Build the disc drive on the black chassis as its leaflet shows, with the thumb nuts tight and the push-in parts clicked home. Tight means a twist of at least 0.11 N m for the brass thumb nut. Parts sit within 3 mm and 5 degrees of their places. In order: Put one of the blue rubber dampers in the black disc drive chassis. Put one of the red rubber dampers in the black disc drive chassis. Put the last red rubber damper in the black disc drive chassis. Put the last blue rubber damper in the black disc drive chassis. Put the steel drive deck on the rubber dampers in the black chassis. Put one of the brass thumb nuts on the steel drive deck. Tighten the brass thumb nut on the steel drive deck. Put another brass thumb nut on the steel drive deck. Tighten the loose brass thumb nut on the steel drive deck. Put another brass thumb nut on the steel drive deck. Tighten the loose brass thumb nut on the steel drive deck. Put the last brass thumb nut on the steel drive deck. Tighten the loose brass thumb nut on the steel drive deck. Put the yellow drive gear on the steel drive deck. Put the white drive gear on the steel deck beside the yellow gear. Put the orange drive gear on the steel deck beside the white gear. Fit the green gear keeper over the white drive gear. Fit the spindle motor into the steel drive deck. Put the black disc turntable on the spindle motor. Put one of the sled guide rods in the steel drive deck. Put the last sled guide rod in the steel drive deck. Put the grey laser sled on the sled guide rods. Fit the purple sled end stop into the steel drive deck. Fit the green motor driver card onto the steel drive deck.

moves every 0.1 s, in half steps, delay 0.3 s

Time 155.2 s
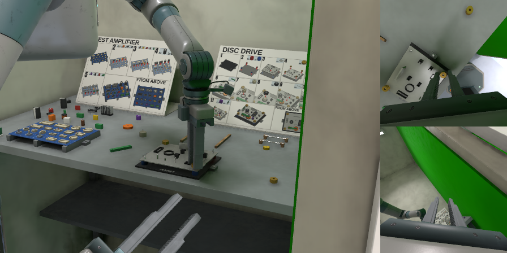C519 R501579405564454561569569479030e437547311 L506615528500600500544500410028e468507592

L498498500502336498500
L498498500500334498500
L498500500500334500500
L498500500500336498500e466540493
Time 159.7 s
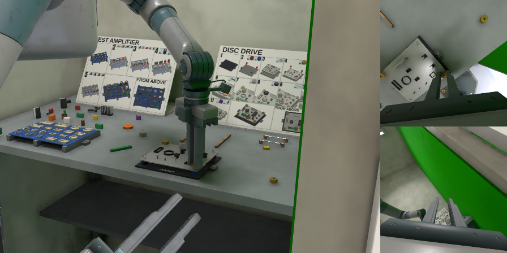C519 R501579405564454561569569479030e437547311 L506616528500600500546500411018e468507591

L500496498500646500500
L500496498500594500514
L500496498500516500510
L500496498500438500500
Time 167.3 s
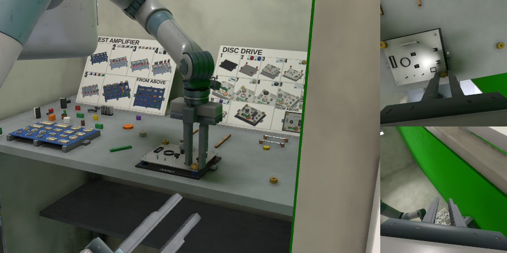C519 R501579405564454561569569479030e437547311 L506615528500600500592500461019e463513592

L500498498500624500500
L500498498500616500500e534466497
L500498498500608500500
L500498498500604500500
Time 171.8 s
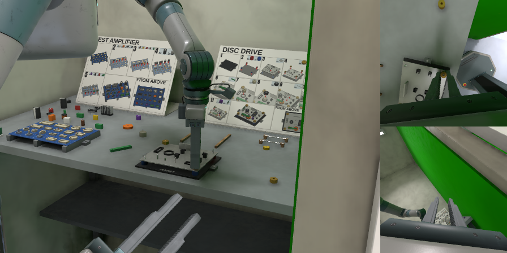C519 R501579405564454561569569479030e437547311 L506615528500600500492500400019e472502591

L498498498500532500500
L498498500500524500500
L498498498500518500500
L498498500500516500500
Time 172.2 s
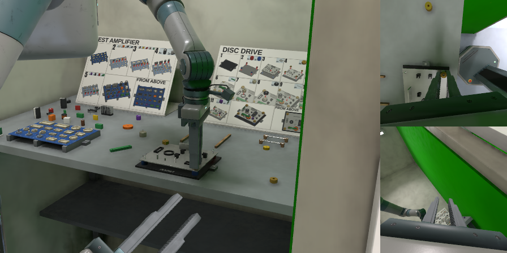C519 R501579405564454561569569479030e437547311 L506615528500600500473500404019e474501591

L498498500500516500500
L498498500500520500500
L498498498500528500500
L498498498500536500500
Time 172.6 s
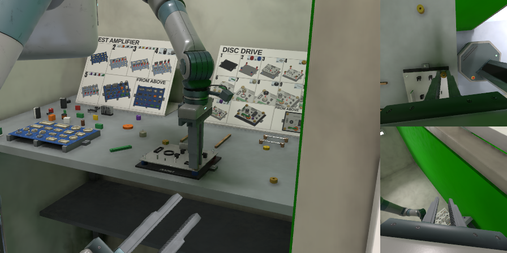C519 R501579405564454561569569479030e437547311 L506615528500600500462500407018e475500590

L498498498500542500500
L498498500500544500500
L498498500500546500500
L498498500500494500500
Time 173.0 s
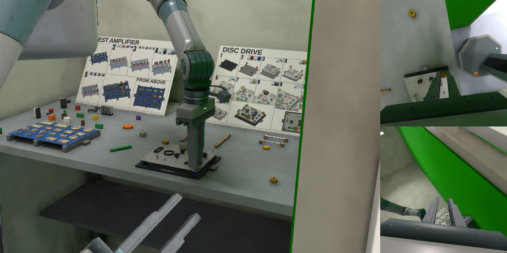C519 R501579405564454561569569479030e437547311 L506615528500600500447500415018e477498590

hold
hold
hold
hold
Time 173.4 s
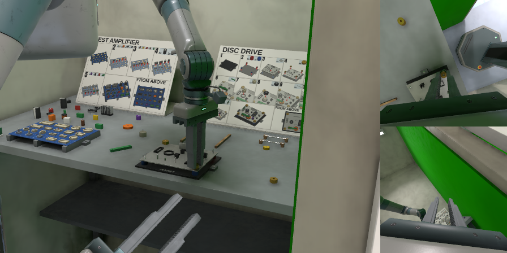C519 R501579405564454561569569479030e437547311 L506615528500600500441500419018e477498590

L498498500500500500514
L498498500500500500511
hold
hold
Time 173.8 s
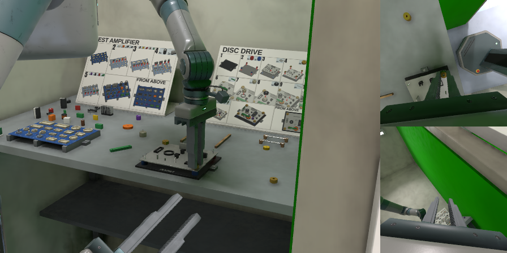C519 R501579405564454561569569479030e437547311 L506615528500600500444500417028e477498590

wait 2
L498492498
L498482498
L500468500
L504458502
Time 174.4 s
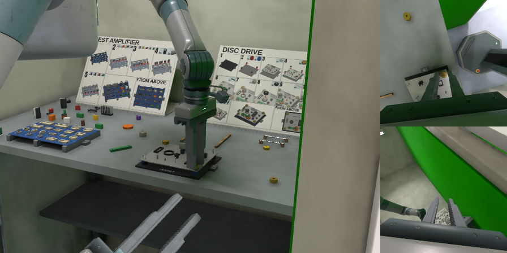C519 R501579405564454561569569479030e437547311 L506615528500600500444500417029e477498590

L517450508500496498500
L537450515503492494500
L568458528503484490500
L595470543503476486500
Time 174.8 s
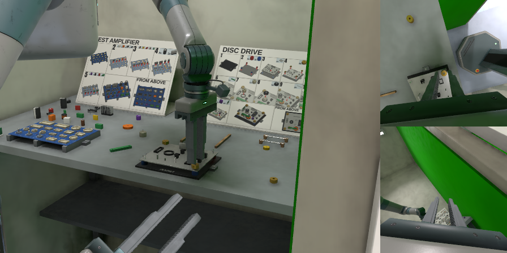C519 R501579405564454561569569479030e437547311 L507610529500600500445500417029e476494591

L622480555504470482500
L639488563504466480500
L649494565502464478500
L653496566502464476500
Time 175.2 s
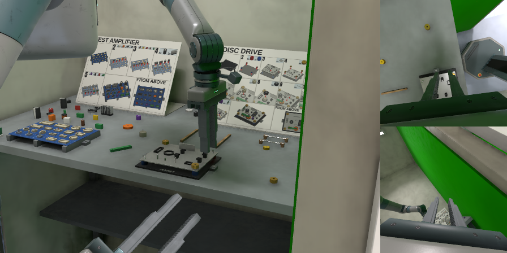C519 R501579405564454561569569479030e437547311 L520604534506600502454505411029e477490592

L653496568500464476500
L655496568500464474500
L655494568498464474500e539514473
L653496568498464474500
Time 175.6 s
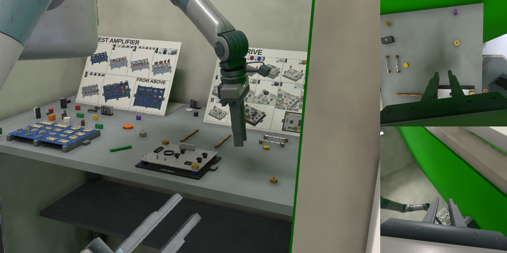C519 R501579405564454561569569479030e437547311 L540604543515599505470509405029e479490590

L655494568498464474500
L653494568496464474500
L655494568494466473500
L651496568494466473500
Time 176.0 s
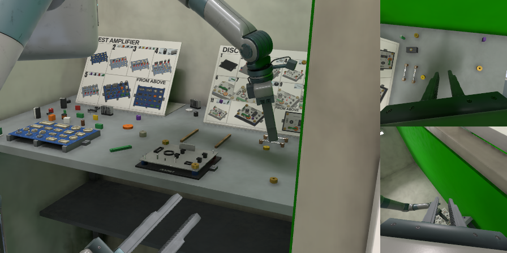C519 R501579405564454561569569479030e437547311 L568604555528596508494511401029e487493585

L649496567494468473500
L643498563494468473500e565544427
L626504555494472475500e559546425
L602512545496478480500e553548424
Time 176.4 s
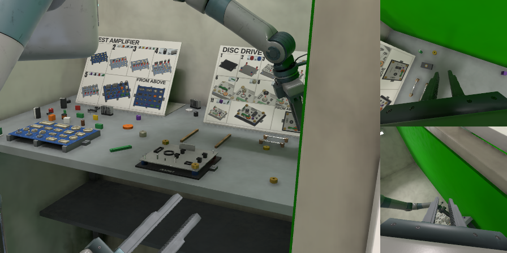C519 R501579405564454561569569479030e437547311 L589603565537592511511507401029e493497580

L569520532497484484500e540546437
L542524520499490490500
L519522512
L508516505
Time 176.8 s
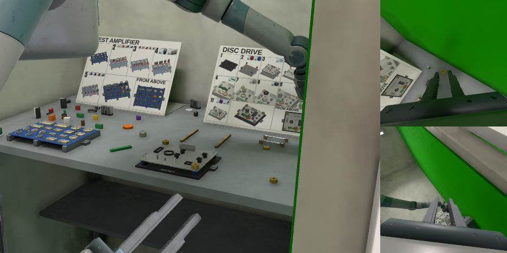C519 R501579405564454561569569479030e437547311 L609604573545588514526502403029e502504569

L500510502
hold
hold
hold
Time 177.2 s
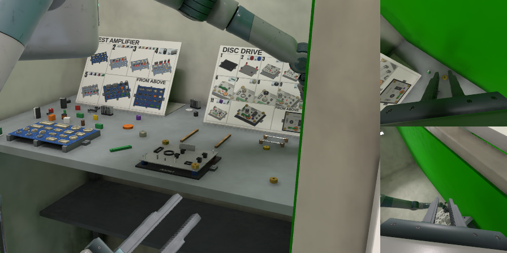C519 R501579405564454561569569479030e437547311 L613608575548587515529500404029e505509562

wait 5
L498502498
L498508500
L496524500
L496540500
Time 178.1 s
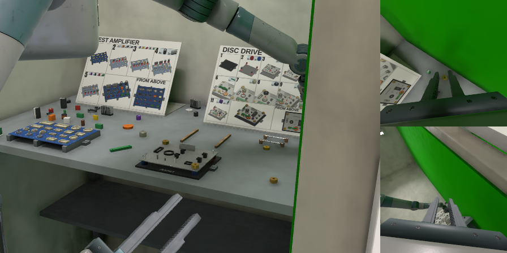C519 R501579405564454561569569479030e437547311 L613608576548587515529501404029e505510562

L496554500
L498558498
L498546500
L498530500
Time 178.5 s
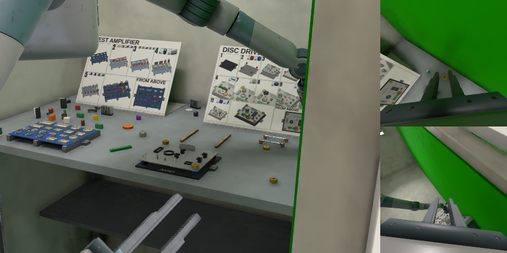C519 R501579405564454561569569479030e437547311 L613612576548587515529500404029e506512560

L496514502500500498500
hold
hold
hold
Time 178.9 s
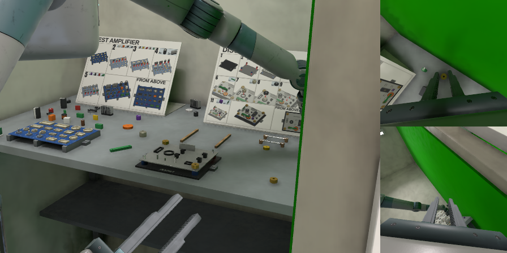C519 R501579405564454561569569479030e437547311 L613620575548587515529500404029e507519552

hold
L496498500500500500471
hold
hold
hold
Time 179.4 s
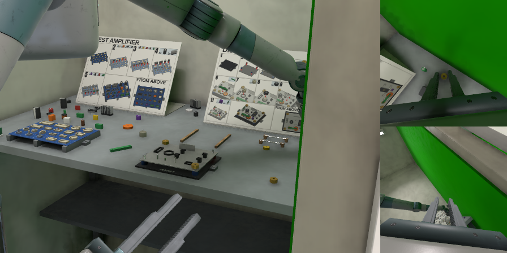C519 R501579405564454561569569479030e437547311 L613620576548586514529500404029e507520552

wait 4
L496496498
hold
hold
hold
L498488500
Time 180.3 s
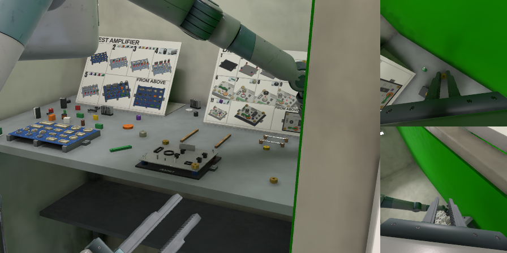C519 R501579405564454561569569479030e437547311 L613620576548586514529500404018e507520552

L498478500
L496462500
L492448499
L482438496
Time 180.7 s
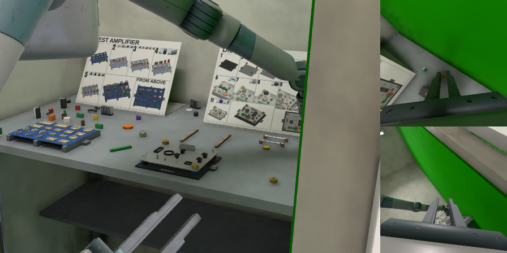C519 R501579405564454561569569479030e437547311 L613619576548586515529500404018e507519553

L464436493e471434576
L437442486
L405454480
L372472475498500502500
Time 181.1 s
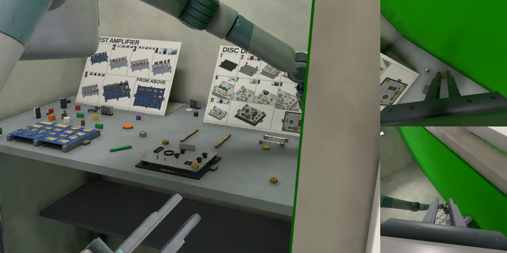C519 R501579405564454561569569479030e437547311 L611611575548586515529500404018e504512562

L350486471
L338494468
L334498465
L334498465
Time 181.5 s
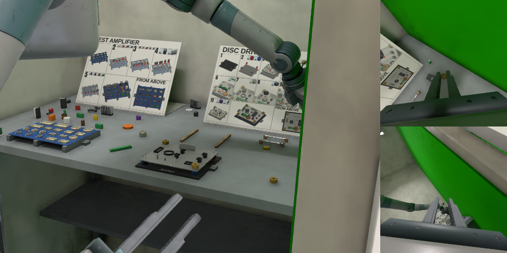C519 R501579405564454561569569479030e437547311 L595606572548586515529500404018e492503578

L336498465
L334500465
L334500465
L334500465
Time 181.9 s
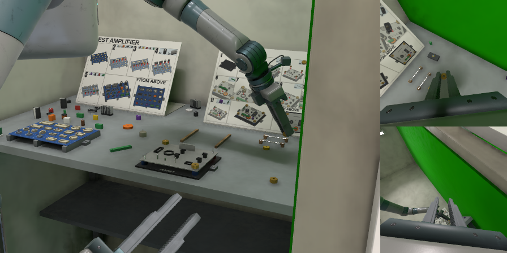C519 R501579405564454561569569479030e437547311 L569605567548586515529500404018e473502591

L338500468
L352504469e407502526
L370510472
L403514479
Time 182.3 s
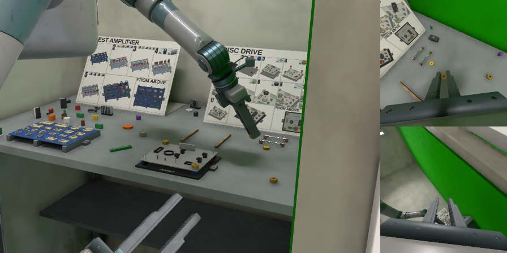C519 R501579405564454561569569479030e437547311 L547605562548586515529500404018e460503596

L433518486
L463516493
L480512494
L492506497
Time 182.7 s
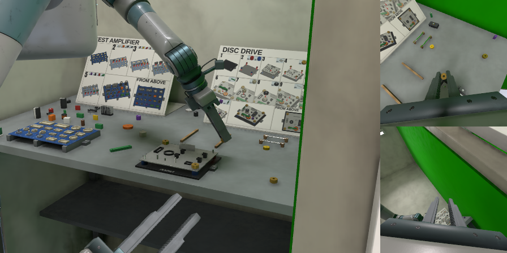C519 R501579405564454561569569479030e437547311 L528607558548586514529500404018e446503600

hold
hold
hold
hold
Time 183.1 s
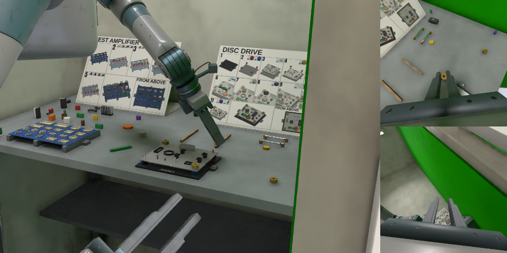C519 R501579405564454561569569479030e437547311 L524609558548587514529500404018e443505600

L498498498
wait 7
L500498498
hold
hold
L496498498
L490498497
L486500497
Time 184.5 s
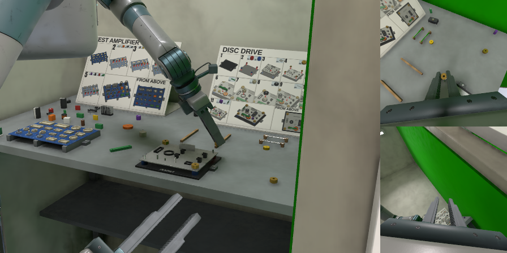C519 R501579405564454561569569479030e437547311 L525609558548587514529500404018e443505600

L482500496
L484500497
L486502499
L488504499
L490508499
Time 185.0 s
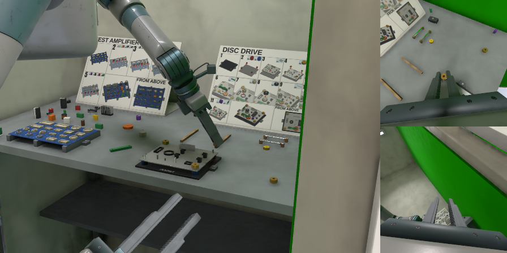C519 R501579405564454561569569479030e437547311 L523610557548587514529500404018e442505600

L494508497
L496510498
L498512498
L498514498
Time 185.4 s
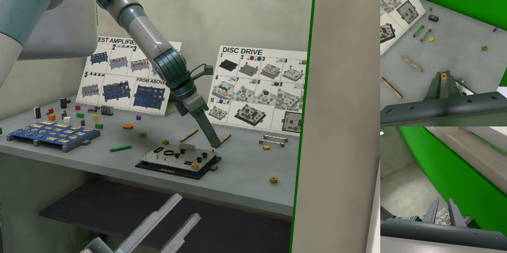C519 R501579405564454561569569479030e437547311 L521610557548587514529500404018e441505600

L498514498
L498512498
L498510498
hold
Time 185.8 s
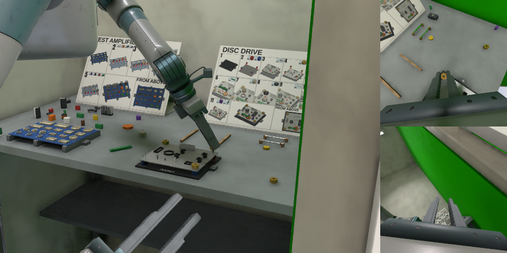C519 R501579405564454561569569479030e437547311 L521613557548587514529500404018e442507599

hold
hold
L500498500500500500500
L500498498
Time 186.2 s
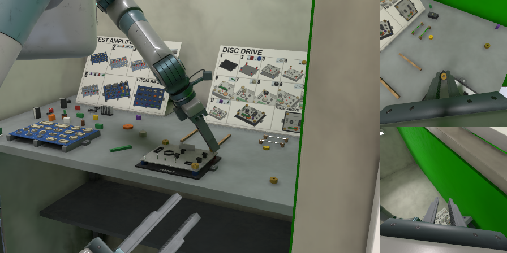C519 R501579405564454561569569479030e437547311 L521614557548586515529500404018e442507599

hold
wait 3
L500498498500500500515
L500500498500500500513
hold
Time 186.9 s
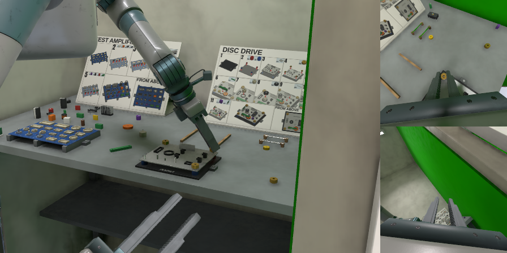C519 R501579405564454561569569479030e437547311 L521614557548586515529500404018e442507599

hold
hold
L496498498498496502500
L496498498496492502500
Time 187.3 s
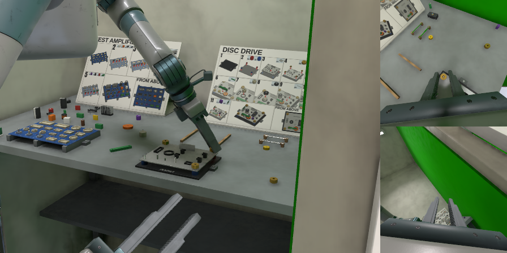C519 R501579405564454561569569479030e437547311 L521614557548586515529500404031e442508599

L498496498488478501500
L498496498476456500500
L498496500460426502500
L496496500446398503500
L498494500439376505500
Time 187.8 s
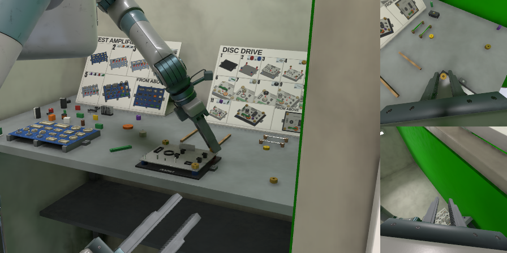C519 R501579405564454561569569479030e437547311 L521614557547587515533498406031e442508599

L496496498437362506500
L496496498439354509500e505518492
L496498498443350509500
L496498498449348511500
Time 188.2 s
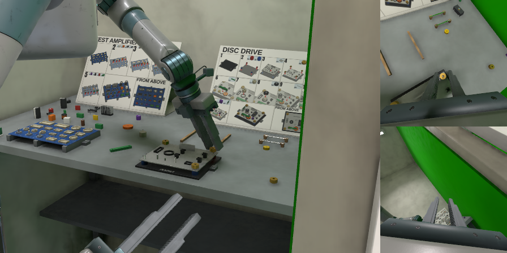C519 R501579405564454561569569479030e437547311 L521614557538592512578476442031e441510598

L496500498455346512500
L494502497461344515500
L494504497466342517500e520530484
L494506497470342519500
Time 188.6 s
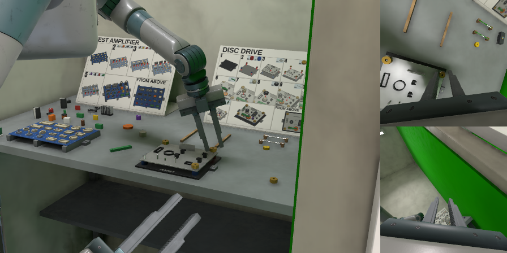C519 R501579405564454561569569479030e437547311 L521614557524597508593475525031e442514597

L496506498476340520500
L496506498482340519500
L498504498489340515500e516534481
L496502498493340511500
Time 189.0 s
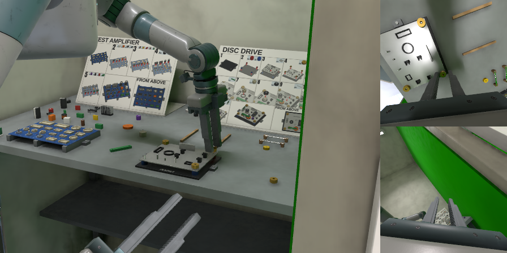C519 R501579405564454561569569479030e437547311 L520614557510599503542493590031e445519594

L498500498495340506500
L498498498498340502500
L498498500500340500500e485530487
L498498500502340500500
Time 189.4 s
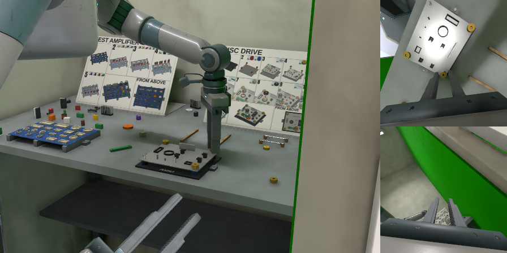C519 R501579405564454561569569479030e437547311 L520615557500600500458500591031e446524591

L498500500502344500500
L500498498502358500500
L498500500502378500500
L498498500500408500500e491516489
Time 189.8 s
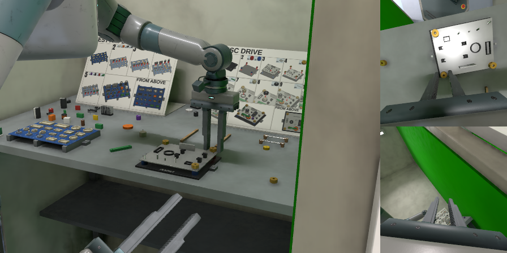C519 R501579405564454561569569479030e437547311 L520615557499600500407500537031e444528590

L498498500500440498500
L498498500500468498500
L498498498500486500469
hold
